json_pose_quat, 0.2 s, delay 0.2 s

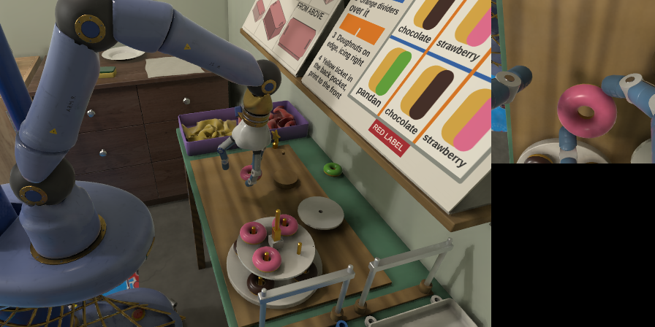R 444 192 106, -15 6 -99, 99 -3 -16, 67, tips 0 -48 146, 29 21 147, -39 16 148. Base. Camera 515 -483 619, -8 80 -59, 99 10 0
{"arm": {"position": [0.444, 0.192, 0.106], "rotation": [0.077, -0.717, -0.692, 0.033], "gripper": 0.067, "thumb": [0.000, -0.048, 0.146], "index": [0.029, 0.021, 0.147], "middle": [-0.039, 0.016, 0.148]}, "base": [0.000, 0.000, 0.000]}

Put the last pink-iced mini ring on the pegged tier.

{"arm": {"position": [0.464, 0.167, 0.126], "rotation": [0.062, -0.605, -0.794, 0.020], "gripper": 0.052, "thumb": [0.000, -0.047, 0.146], "index": [0.015, 0.018, 0.144], "middle": [-0.027, 0.016, 0.146]}}
